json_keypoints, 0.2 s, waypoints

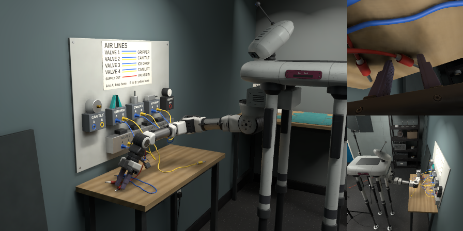R 701 441 880, 18 51 -84, -94 33 -1, 40. Base. Camera -270 1587 1491, 50 -84 -19, -86 -51 0
{"arm": {"points": [679.3, 379.9, 980.8, 729.2, 430.9, 879.8, 672.8, 450.5, 879.5]}, "base": [0.0, 0.0, 0.000]}

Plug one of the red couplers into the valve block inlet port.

{"arm": {"points": [679.7, 379.2, 972.8, 729.7, 430.0, 871.8, 673.3, 449.7, 871.5]}}
